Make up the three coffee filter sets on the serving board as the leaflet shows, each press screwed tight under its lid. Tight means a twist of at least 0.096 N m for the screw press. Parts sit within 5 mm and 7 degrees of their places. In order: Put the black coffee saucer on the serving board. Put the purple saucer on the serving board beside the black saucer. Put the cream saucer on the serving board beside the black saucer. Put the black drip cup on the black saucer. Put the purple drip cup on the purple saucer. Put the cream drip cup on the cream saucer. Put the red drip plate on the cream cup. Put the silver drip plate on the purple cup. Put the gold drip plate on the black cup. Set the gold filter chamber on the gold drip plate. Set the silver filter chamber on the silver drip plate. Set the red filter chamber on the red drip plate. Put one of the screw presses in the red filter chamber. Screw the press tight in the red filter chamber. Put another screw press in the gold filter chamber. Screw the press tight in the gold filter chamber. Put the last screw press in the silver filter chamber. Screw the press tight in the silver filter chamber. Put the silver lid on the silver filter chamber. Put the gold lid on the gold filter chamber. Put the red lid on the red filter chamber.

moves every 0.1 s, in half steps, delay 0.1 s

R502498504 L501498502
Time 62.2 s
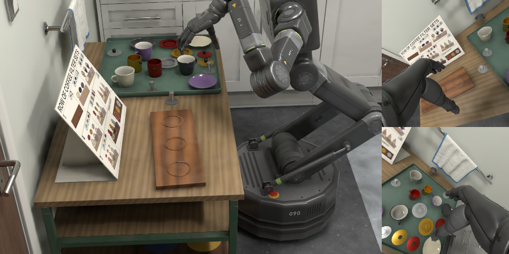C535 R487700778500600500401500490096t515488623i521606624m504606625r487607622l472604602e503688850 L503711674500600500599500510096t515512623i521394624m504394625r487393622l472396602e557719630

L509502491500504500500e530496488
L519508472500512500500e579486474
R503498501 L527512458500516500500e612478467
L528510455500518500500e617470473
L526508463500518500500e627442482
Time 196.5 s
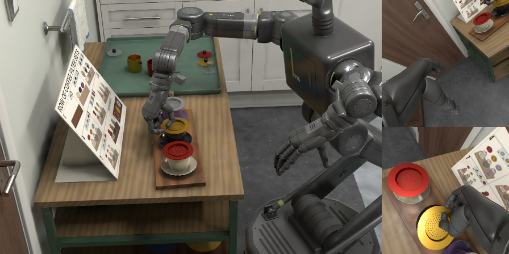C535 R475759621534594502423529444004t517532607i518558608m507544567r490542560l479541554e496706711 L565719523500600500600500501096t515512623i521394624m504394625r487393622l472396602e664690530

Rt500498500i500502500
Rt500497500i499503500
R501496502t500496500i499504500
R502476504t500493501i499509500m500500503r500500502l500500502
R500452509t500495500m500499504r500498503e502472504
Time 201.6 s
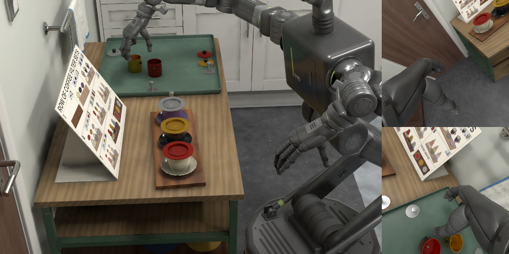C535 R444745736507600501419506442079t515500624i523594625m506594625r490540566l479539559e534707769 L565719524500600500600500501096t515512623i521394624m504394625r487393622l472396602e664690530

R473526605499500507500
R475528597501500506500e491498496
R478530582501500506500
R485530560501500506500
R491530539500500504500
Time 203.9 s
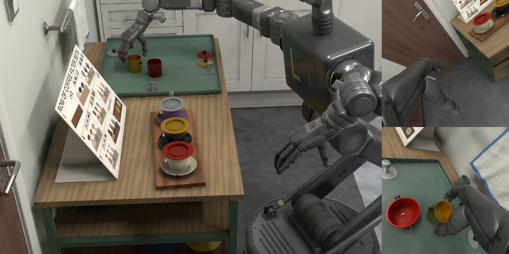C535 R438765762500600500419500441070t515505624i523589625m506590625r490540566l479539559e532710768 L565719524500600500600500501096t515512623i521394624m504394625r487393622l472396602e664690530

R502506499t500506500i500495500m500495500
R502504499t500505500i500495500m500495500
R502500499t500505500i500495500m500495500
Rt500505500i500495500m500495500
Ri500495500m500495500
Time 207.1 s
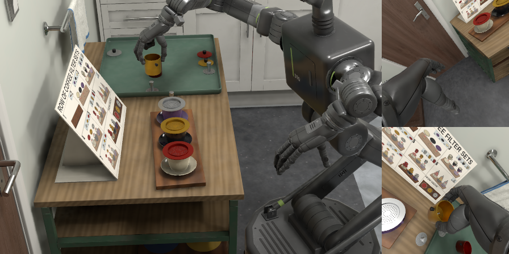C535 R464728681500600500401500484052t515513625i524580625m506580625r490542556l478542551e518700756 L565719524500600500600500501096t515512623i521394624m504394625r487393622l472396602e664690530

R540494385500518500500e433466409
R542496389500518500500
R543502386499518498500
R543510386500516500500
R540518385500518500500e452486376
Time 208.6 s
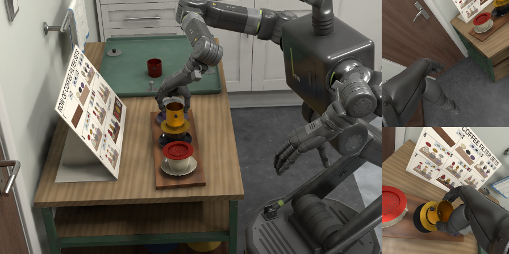C535 R483741626500600500401500516052t515513625i524580625m506580625r490543556l478542551e497690701 L565719523500600500600500501096t515512623i521394624m504394625r487393622l472396602e664690530

hold
hold
R501498506
hold
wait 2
R500508500
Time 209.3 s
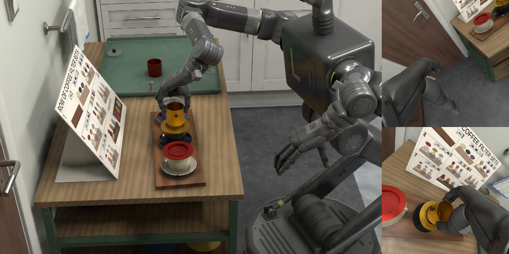C535 R483741627500600500401500515052t515514625i524580625m506580625r490543556l478542551e497690701 L565719523500600500600500501096t515512623i521394624m504394625r487393622l472396602e664690530

R500518500501500497500
R500522500
R500516500
R500510500
R500506500
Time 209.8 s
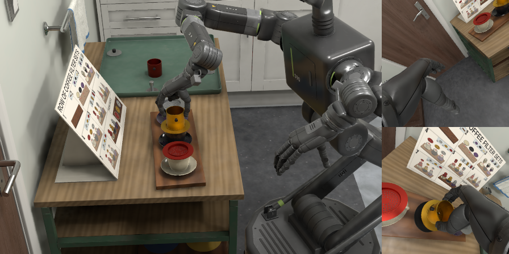C535 R483745626502600501401502515052t515514625i524580625m506580625r490543556l478542551e497692700 L565719523500600500600500501096t515512623i521394624m504394625r487393622l472396602e664690530

R501504502
hold
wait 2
R502494504
R502488504
R500490504
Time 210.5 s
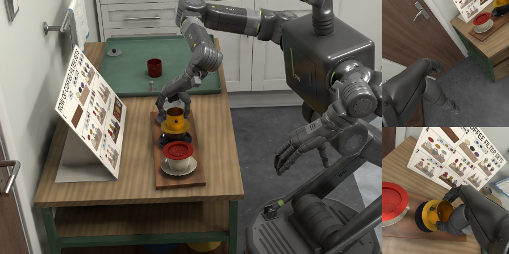C535 R483746626502600501401502515052t515514625i524580625m506580625r490543556l478542551e497692700 L565719523500600500600500502096t515512623i521394624m504394625r487393622l472396602e664690530

R497496504
R497502504500502500500
R499506503
R501506502
R501504502
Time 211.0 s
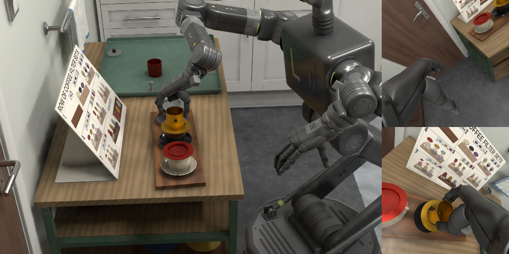C535 R483746626502600501401502516052t515514625i524580625m506580625r490543556l478542551e496692700 L565719523500600500600500501096t515512623i521394624m504394625r487393622l472396602e664690530

hold
R501502502
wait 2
Rt500506499i500497500m500497499
R501500502t501500500i500500501m500500501
Rt500499500i500501500m500501500
Rt500499500i500502500m500502500
Rt500498500i500502499m500502499
R503494501t500497500i500503500m500503500
R503472501t500492500i500508500m500508500r500499504l500499503
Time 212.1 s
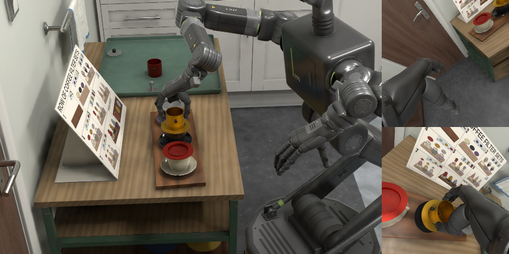C535 R483746626502600501401502516059t515510625i524584625m506584625r490543556l478542551e496693700 L565719523500600500600500501096t515512623i521394624m504394625r487393622l472396602e664690530

R501444502498502501500t500491500i500509500m500508500e507466501
R487422523494510501500r500498507l501498506
R474418548488518504500t500498500i500502500m500501500l500499503e513458550
R459440584484524504500t500496500i500503500m500504500r500501503e515474583
R452468605482526505500r500500502l500500502e517494604
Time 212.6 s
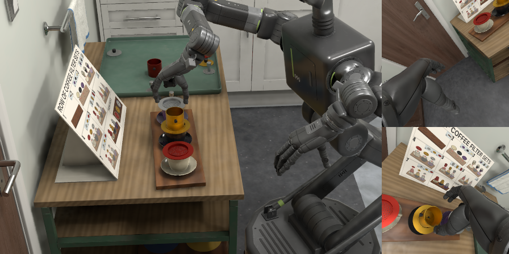C535 R479731633499600494403501526075t515502625i524592625m506591625r490541563l478540556e499685709 L565719523500600500600500502096t515512623i521394624m504394625r487393622l472396602e664690530

R449492616482528505500r500500502e521510611
R446500615483530507500
R441506614484530509500l501500502
R440512612484530509500r500499501
R440516612484528509500
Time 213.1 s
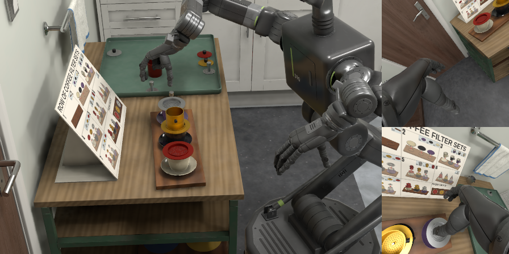C535 R465731659491598481412501548081t515499625i524594625m506594625r490541565l479539559e505690734 L565719523500600500600500501096t515512623i521394624m504394625r487393622l472396602e664690530

R442520613485528510500e542528582
R444524612488528511500
R446522611486530512500
R442524608486530512500
R440524603487530514500
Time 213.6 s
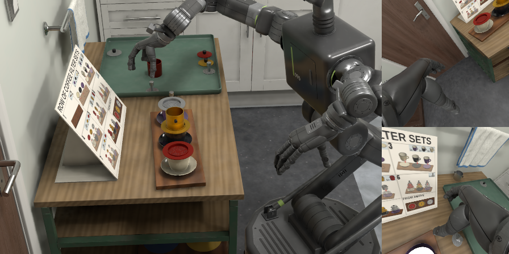C535 R451737685477594473426501567081t515499625i524594625m506594625r490540566l479539559e515698752 L565719523500600500600500501096t515512623i521394624m504394625r487393622l472396602e664689530

R436526605489530513500
R437526607490528515500
R433528608490530515500
R433530604491528516500e520512521
R434530601491530516500
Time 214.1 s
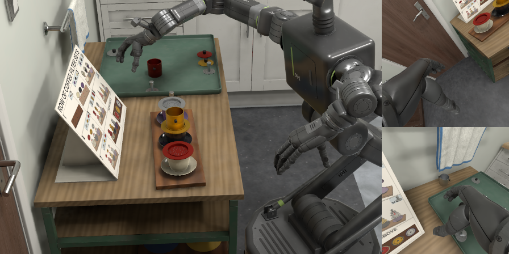C535 R434743711461588473444501583081t515499625i524594625m506594625r490540566l479539559e522704760 L565719524500600500600500501096t515512623i521394624m504394625r487393622l472396602e664690530

R436530600491530516500
R434532597492530518500
R429538597492528518500
R425540593493528517500
R422536583493528517500e468510470
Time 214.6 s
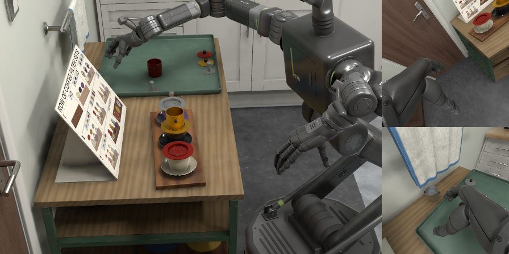C535 R415753737442579479467501594081t515499625i524594625m506594625r490540566l479539559e522707760 L565719524500600500600500502096t515512623i521394624m504394625r487393622l472396602e664690530

R421532568496528518500
R425526554498524517500
R436524532498520513500
R449518516499516510500
R471510502
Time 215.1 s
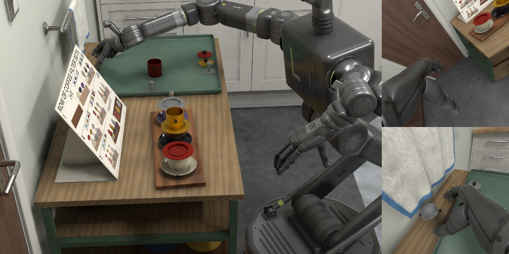C535 R400759747432572487482501598081t515499625i524594625m506595625r490540566l479539559e512711749 L565719524500600500600500501096t515512623i521394624m504394625r487393622l472396602e664690530

hold
R499496498
hold
hold
R488512495
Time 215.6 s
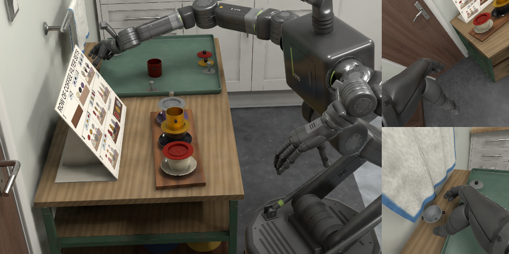C535 R399759747431571489484500599081t515499625i524594625m506595625r490540566l479539559e511711747 L565719524500600500600500501096t515512623i521394624m504394625r487393622l472396602e664690530

R477524494
R468534492
R468532495
R472528495
R478520496
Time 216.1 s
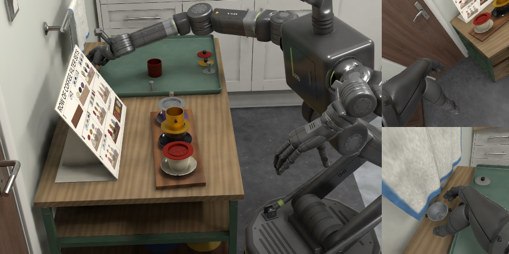C535 R392766746431571488484500599081t515499625i524594625m506594625r490540566l479539559e505716738 L565719524500600500600500501096t515512623i521394624m504394625r487393622l472396602e664690530

R485514497
R490508499
R496504500
hold
hold
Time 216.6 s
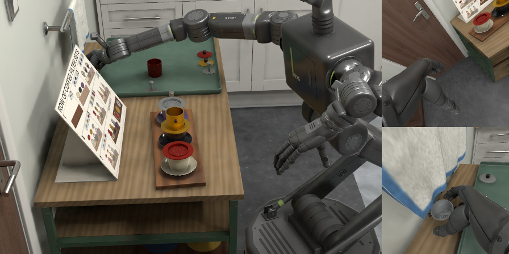C535 R389769745431571489484500599081t515499625i524594625m506595625r490540566l479539559e503718733 L565719524500600500600500501096t515512623i521394624m504394625r487393622l472396602e664690530

Rt500502500i500496500m500497500
Rt500504500i500494500m500495500
Rm500495500
Rt500503500i500494500m500495500
Rt500503500i500494500m500495500
Rt500503500i500494500m500495500
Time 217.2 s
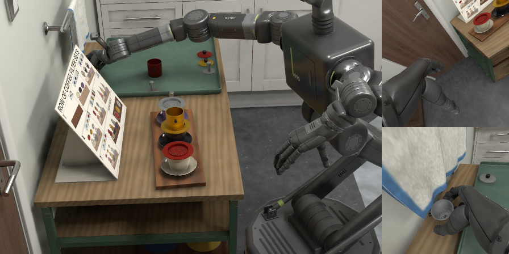C535 R389769745431571489484500599068t515503625i524585625m506588625r490540566l479539559e503718733 L565719524500600500600500501096t515512623i521394624m504394625r487393622l472396602e664690530

Rt500503500i500494500m500495500
Rt500503500i500495500m500495500
Rt500504500i500495500m500495500
Ri500495500m500495500
Rt500504500i500495500m500495500
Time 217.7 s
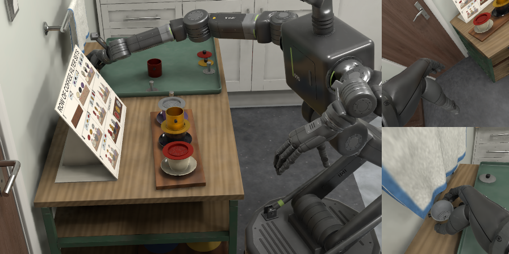C535 R389769745431571489484500599056t515508625i524578625m506580625r490540566l479539559e503718733 L565719524500600500600500501096t515512623i521394624m504394625r487393622l472396602e664690530

Rt500499500i499500500m500495500
Ri500501500m500495500
Rt500502500i500499500m501500500
Rt500509500i500496500m500499500r500500499l500500499
Rt500514499i499494499m500497499r500500497l500500497
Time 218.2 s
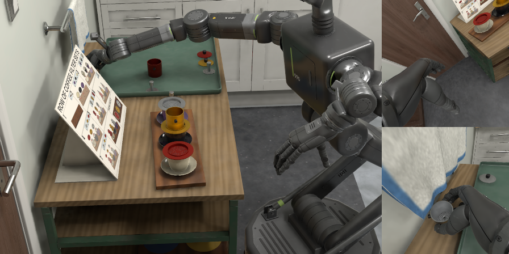C535 R389769745431571489484500599054t515508625i524577625m506577626r490540566l479539559e503718733 L565719524500600500600500501096t515512623i521394624m504394625r487393622l472396602e664690530

Ri499494499m500495498
Rt501513499i499492499m500493498r500500497
Rr500500497l501501498
Rl501501498
R502496499r500500497l501501498
Rr500500497l500500498
hold
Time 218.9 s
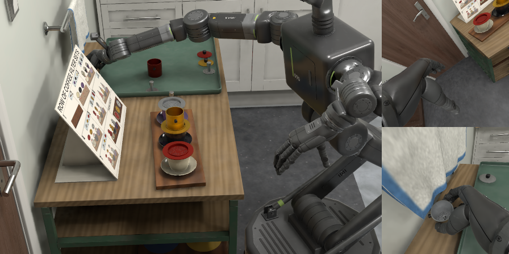C535 R389769745431571489484500599052t515509624i524576625m506577625r490540560l479541554e503718733 L565719524500600500600500501096t515512623i521394624m504394625r487393622l472396602e664690530

Rr500501497l500500498
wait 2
R500492500r500501499l500501499
R499486498
R499476498
R501472497i500493499r499502499
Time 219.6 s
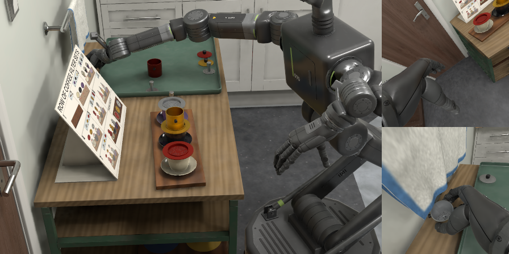C535 R389767745431571489484500599052t515509624i524576625m506577625r490541557l478541551e503717733 L565719524500600500600500501096t515512623i521394624m504394625r487393622l472396602e664690530

R502468499
R502470499
R501476502e500484504
R505484502500498500500
R522484499500492500500
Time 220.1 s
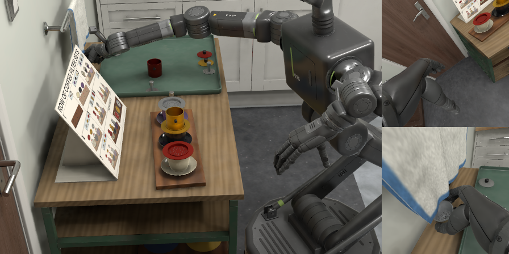C535 R389761745431571488484500599052t515509624i524576625m506577625r490543556l478542551e503714735 L565719524500600500600500501096t515512623i521394624m504394625r487393622l472396602e664690530

R546482496500484500500
R572474482500474500500
R592470464500466500500
R599466444498462501500
R596464433498460501500
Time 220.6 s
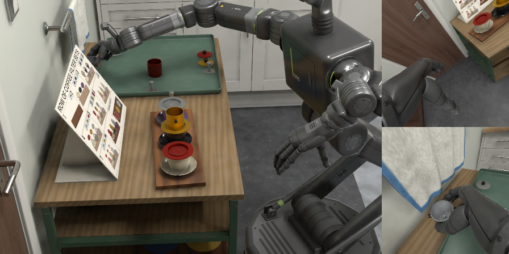C535 R403757740434571477467500594052t515509624i524576625m506577625r490543556l478542551e518710756 L565719524500600500600500501096t515512623i521394624m504394625r487393622l472396602e664690530

R585464429500460500500
R577464432500462500500
R566468437499466498500
R555476446499472498500
R534486466500482500500
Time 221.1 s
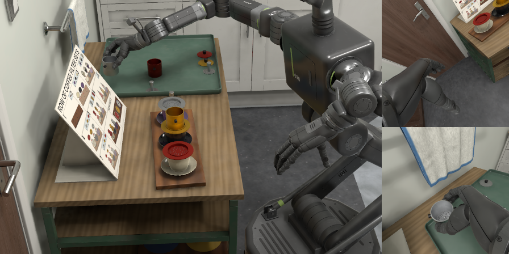C535 R423749722444571457439500579052t515509624i524576625m506577625r490543556l478542551e530708767 L565719524500600500600500501096t515512623i521394624m504394625r487393622l472396602e664690530

hold
hold
R499498498499498498500
hold
hold
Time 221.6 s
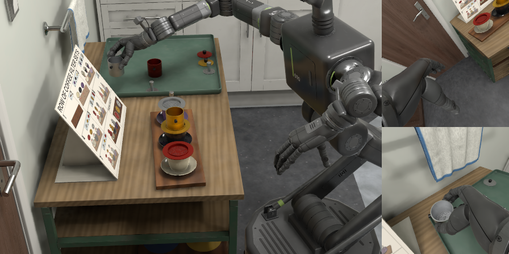C535 R425748720446571455436500577052t515509624i524576625m506577625r490543556l478542551e532708768 L565719524500600500600500501096t515512623i521394624m504394625r487393622l472396602e664690530

hold
hold
R500500500
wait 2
B501503497
B503513489
R499498498 B505528477
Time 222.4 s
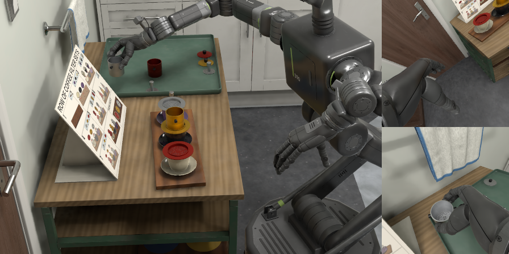C535 R427749722445571456438501578052t515509624i524576625m506577625r490543556l478542551e533708766 L563718523500600499600500499096t515512623i521394624m504394625r487393622l472396602e663690528

B508542466
Rt502513499i499493499 B511552457
B513559452
B514561450
B514559452
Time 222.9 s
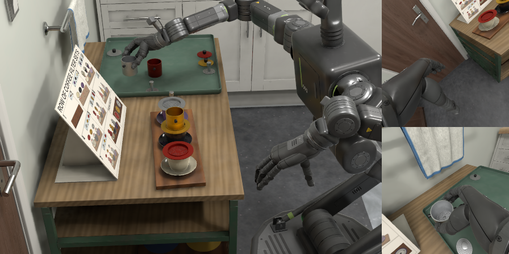C535 R444748720439571465451500587052t516509624i524576625m506576625r490543556l478542551e554708750 L546719502500600500599500483096t515512623i521394624m504394625r487393622l472396602e646690494

B512552457
B509542465
B506530474
B503515487
hold
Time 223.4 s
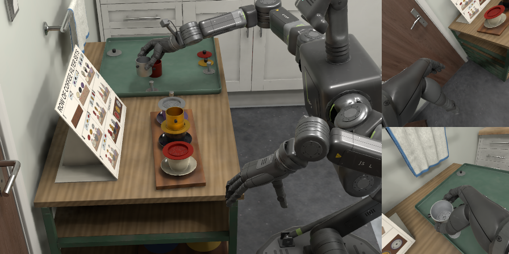C535 R453748719436571471459500591052t516509624i524576625m506576625r490543556l478542551e568708736 L534719491500600500597500474096t515512623i521394624m504394625r487393622l472396602e631690472

hold
hold
hold
hold
hold
